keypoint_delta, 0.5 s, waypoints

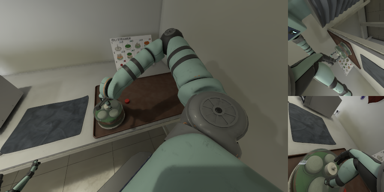R -202 426 327, -1 100 -3, -72 1 69, 51, tips 13 7 104, 18 72 106, 3 71 105. L -420 410 36, -34 21 91, -94 0 -35, 81, tips 13 10 103, 18 -89 104, 3 -90 105. Base. Head -44 47. Camera 1550, 0 73 68, 100 -1 0

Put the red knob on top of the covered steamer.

R500465500503500497497500503t500499500i500501500m500500500 L500500500t500500500i500500500m500500500 B500500501
